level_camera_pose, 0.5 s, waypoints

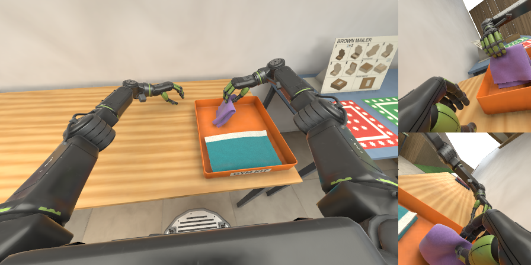R 146 405 505, -41 90 -10, -90 -42 -8, 8, tips 19 40 123, 21 63 126, 4 62 125, -13 57 121, -28 58 109. L -107 442 563, 58 81 9, -70 55 -47, 31, tips 15 -24 124, 21 -70 125, 4 -70 125, -13 -70 122, -28 -73 109. Base. Head -5 52. Camera 527, 0 79 61, 100 0 0
R536601376459590490410458492008t500500500i500500500m500500500r500500500l500500500 L473610391558581509430555453031t500500500i500500500m500500500r500500500l500500500 B500500500 E500500

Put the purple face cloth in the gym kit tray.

R543602375463592489408462493000t498514495i499487496m500494497r500499500 L473610391557581509430555453031i500501500m500499500r500499500
